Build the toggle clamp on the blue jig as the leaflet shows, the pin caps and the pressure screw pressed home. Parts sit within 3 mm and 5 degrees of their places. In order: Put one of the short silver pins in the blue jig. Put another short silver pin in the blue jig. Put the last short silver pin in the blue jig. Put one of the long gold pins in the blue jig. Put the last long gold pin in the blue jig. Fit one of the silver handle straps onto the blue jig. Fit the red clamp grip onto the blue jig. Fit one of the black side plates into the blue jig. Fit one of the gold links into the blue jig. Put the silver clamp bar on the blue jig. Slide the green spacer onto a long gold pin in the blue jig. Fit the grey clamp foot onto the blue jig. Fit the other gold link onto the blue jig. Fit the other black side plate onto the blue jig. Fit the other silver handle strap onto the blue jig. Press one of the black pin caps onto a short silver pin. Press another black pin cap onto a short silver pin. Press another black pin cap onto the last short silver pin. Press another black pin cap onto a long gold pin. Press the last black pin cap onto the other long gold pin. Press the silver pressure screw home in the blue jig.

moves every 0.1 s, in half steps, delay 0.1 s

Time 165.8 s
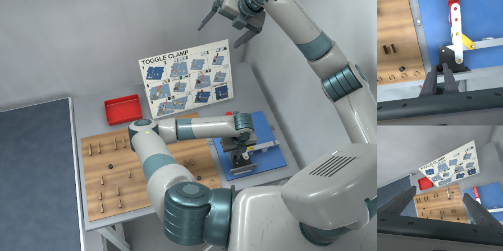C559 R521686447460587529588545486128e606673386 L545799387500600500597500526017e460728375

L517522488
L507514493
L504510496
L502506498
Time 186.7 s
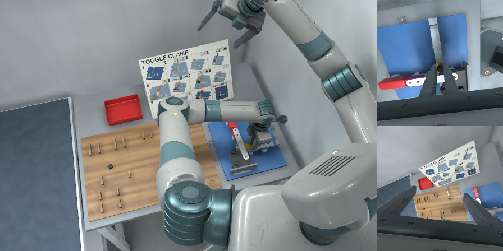C559 R521686447460587529588545486128e606673386 L566803405500600500525500403017e484717389

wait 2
L502500496
L502504496
L502508498
L502510498
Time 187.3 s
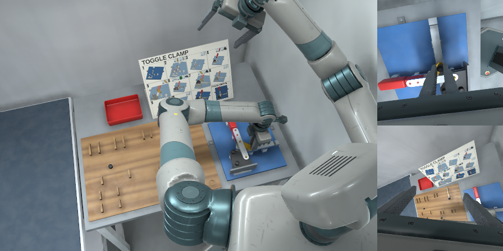C559 R521686447460587529588545486128e606673386 L566804404500600500525500403017e484717389

L502512498
L502512498
L500514498
L500514498
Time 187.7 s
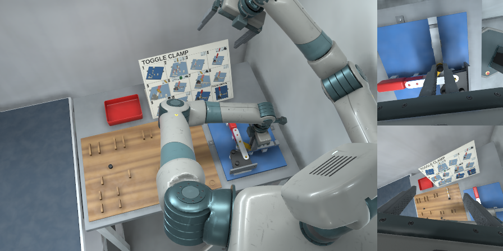C559 R521686447460587529588545486128e606673386 L566806405500600500525500403017e485718389

L500514498
L500516498
L500520498e510506499
L500526498e510506499
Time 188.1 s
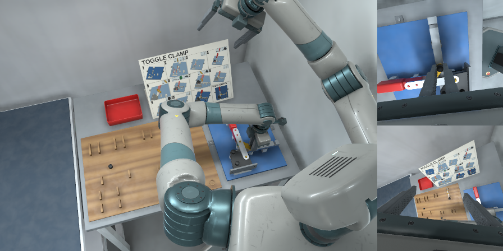C559 R521685447460587529588545486128e606673386 L566807405500600500525500403017e485719388

L500526496e510510497
L502500500e502502500
L500498498
hold
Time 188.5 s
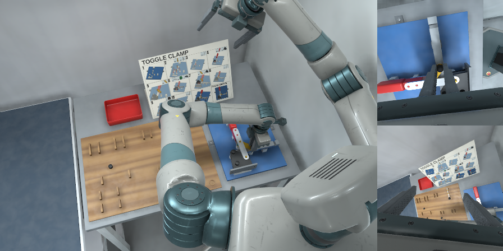C559 R521686447460587529588545486128e606673386 L566807405500600500525500403017e486719389

hold
hold
hold
L500496496
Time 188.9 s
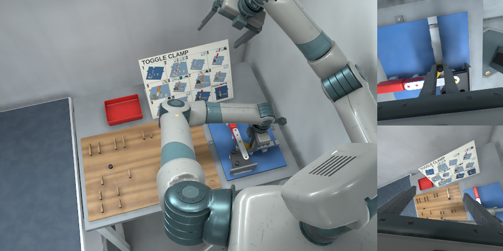C559 R521686447460587529588545486128e606673386 L566807405500600500525500403017e485719389

L500494496
hold
hold
hold
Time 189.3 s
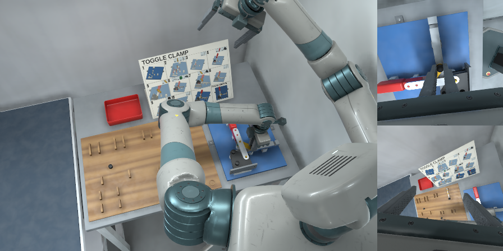C559 R521686447460587529588545486128e606673386 L566807405501600500525500403017e485719388

L502498496500500500500
hold
hold
hold
L502498498
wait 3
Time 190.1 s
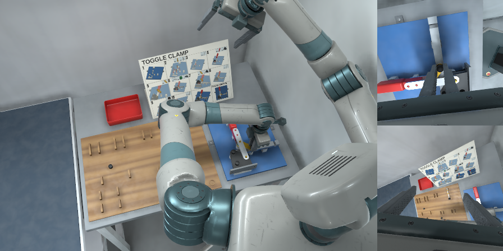C559 R521686447460587529588545486128e606673386 L566807405501600500525500403017e485719388

L502498498500500500510
L502498498500500500508
hold
L500490498
L498476496500500502500
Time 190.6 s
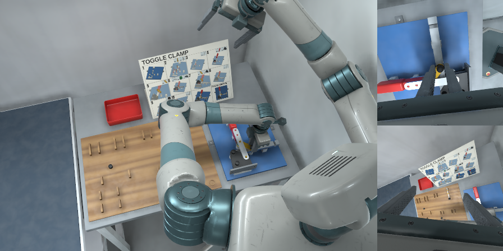C559 R521686447460587529588545486128e606673386 L566807405501600500525500403025e485719388

L481462490
L458450482500500502507
L425452471
L394464461
